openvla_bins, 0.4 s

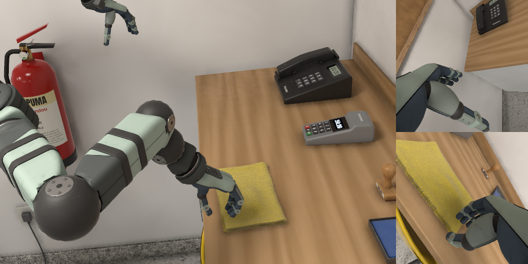R 42 157 1012, 6 87 48, 97 -15 16, 28, tips 13 20 104, 17 60 105, 4 61 105, -10 62 102. L -208 -259 1343, 10 86 49, -68 42 -60, 81, tips 13 10 103, 18 -89 104, 3 -89 105, -11 -90 102. Camera 686, -10 -86 -49

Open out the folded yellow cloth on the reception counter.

135 145 135 127 128 126 99 128 128 128 128 128 128 128 128 128 128 128 128 128 128 128 128 128 128 255 128 128 128 128 128 128 128 128 128 128 128 128
